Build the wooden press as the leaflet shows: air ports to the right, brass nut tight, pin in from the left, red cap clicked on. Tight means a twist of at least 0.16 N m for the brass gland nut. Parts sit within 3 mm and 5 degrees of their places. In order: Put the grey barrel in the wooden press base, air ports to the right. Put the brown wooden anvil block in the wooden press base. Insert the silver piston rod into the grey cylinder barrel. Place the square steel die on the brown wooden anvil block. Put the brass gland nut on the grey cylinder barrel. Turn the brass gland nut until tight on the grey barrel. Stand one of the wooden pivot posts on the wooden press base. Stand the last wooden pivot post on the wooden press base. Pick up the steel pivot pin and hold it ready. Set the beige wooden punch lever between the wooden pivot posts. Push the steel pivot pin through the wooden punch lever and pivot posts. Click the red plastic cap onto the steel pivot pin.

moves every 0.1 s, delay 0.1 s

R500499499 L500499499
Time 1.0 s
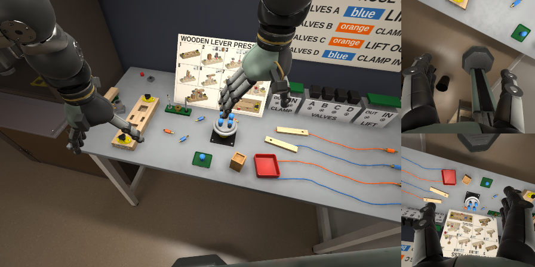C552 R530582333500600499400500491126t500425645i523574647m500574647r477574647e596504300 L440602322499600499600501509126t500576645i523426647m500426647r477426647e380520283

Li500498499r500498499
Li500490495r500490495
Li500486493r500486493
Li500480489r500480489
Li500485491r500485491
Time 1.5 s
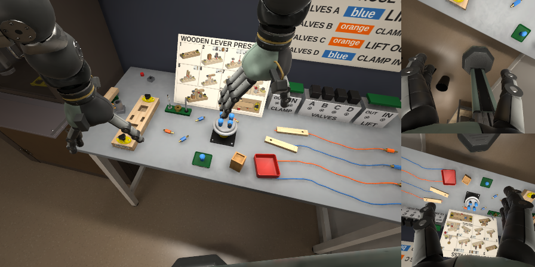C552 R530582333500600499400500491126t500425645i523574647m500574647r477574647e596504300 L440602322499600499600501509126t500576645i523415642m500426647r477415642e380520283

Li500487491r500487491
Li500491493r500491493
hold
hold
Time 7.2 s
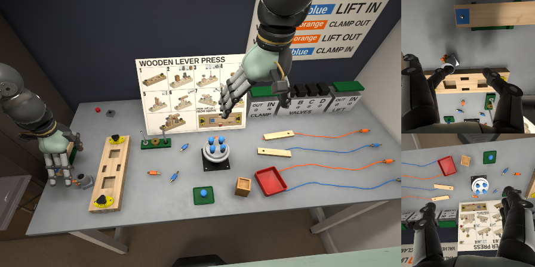C552 R531582333500600499400500491126t500425645i523574647m500574647r477574647e596504299 L394641330499600500503500600055t500538645i523405635m500465647r477404635e364540270

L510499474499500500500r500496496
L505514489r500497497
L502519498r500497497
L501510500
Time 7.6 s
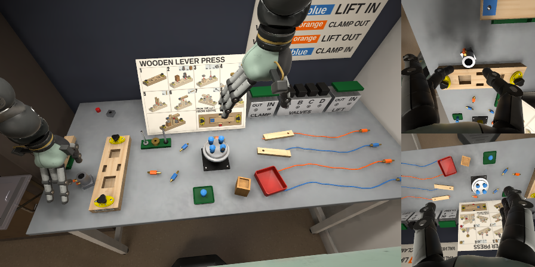C552 R530582333500600499400500491126t500425645i523574647m500574647r477574647e596504300 L398642320499600500503500600055t500538645i523405635m500465647r477401632e361541265

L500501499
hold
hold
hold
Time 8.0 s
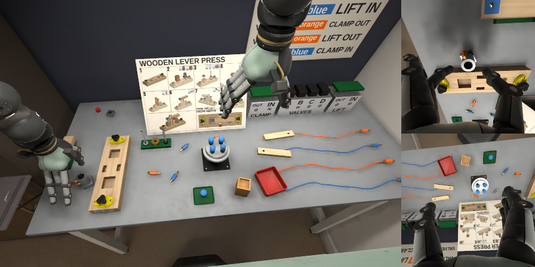C552 R531582333500600499400500491126t500425645i523574647m500574647r477574647e596504300 L398645320499600500503500600055t500538645i523405635m500465647r477401632e361542265

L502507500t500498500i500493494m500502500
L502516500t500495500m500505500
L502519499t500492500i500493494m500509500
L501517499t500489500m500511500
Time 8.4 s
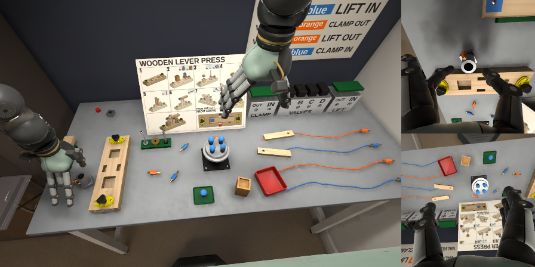C552 R530582333500600499400500491126t500425645i523574647m500574647r477574647e596504300 L398648320499600499503501600053t500536645i523402633m500466647r477401632e361544266

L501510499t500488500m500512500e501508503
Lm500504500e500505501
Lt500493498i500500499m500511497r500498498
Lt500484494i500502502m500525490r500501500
